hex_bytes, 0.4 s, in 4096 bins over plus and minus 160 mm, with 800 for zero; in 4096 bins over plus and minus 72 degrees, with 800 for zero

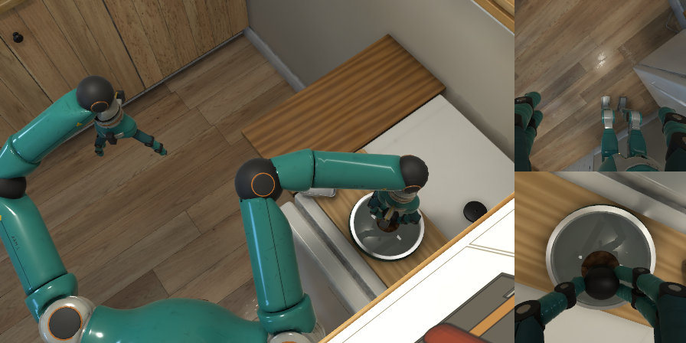R 224 1197 437, 0 100 0, -87 0 49, 30, tips 0 -24 145, 12 23 146, -12 23 146. L -384 1077 575, 0 100 0, 100 0 -10, 126, tips 0 75 145, 12 -74 147, -12 -74 147. Base. Camera 2141, -7 90 42, 100 8 0

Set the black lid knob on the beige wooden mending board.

7FF8007C07FD7FC7F6E0B800800800800800800800800800800800800800800800000800800800800800800800800800800800800
